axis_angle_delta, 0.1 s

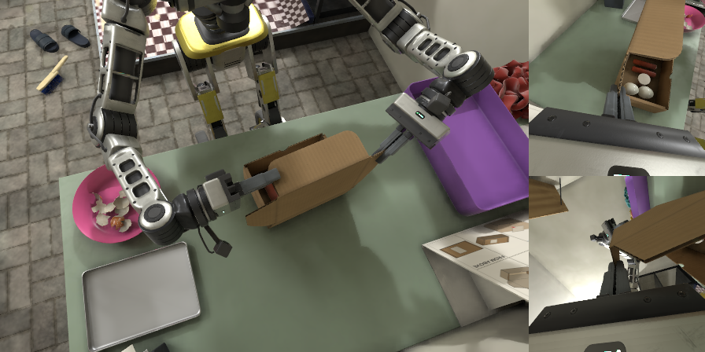R 526 -114 1022, -1 100 0, -11 0 -99, 2. L 560 125 975, 23 -73 -65, -97 -18 -14, 2. Base. Camera 674 -220 1498, -30 18 -94, 41 91 4

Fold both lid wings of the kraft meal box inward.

right position: 0.0 0.0 0.0; rotation: -0.37 0.93 0.00 0.6; gripper: 0.0
left position: 0.0 -0.1 0.0; rotation: -0.94 -0.33 -0.09 0.4; gripper: 0.0
base: 0.0 0.0 0.0
